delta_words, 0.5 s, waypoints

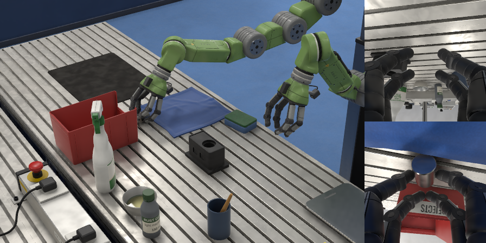R -182 1026 1717, -50 78 -37, 69 11 -71, 29, tips 18 -22 147, 18 23 146, -18 8 147, -18 -8 147. L 245 912 1439, -39 90 -19, 43 0 -90, 33, tips 18 25 147, 18 -24 146, -18 -24 146, -18 24 146. Camera 1055, -2 52 85, 100 3 0

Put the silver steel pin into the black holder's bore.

R right 0 tipaway 0 close 21t500527488i500465483m500467478r500533478 L right 0 tipaway 0 close 1t500500499i500500501m500500501r500500501
